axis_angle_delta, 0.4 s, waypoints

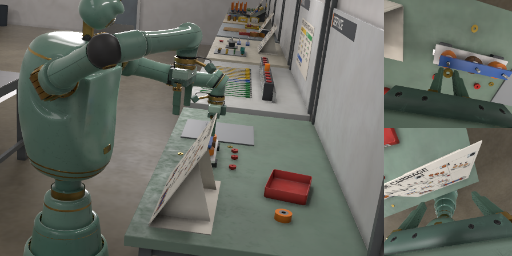R 451 -146 351, 0 0 -100, 0 -100 0, 110. L 460 325 135, 0 0 -100, -17 99 0, 23. Base. Camera 856 -1664 769, -22 93 -30, 96 26 9

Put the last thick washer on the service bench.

right position: 0.1 0.0 0.0
left position: 6.9 2.9 -3.4; gripper: 1.2
base: 0.0 0.0 0.0
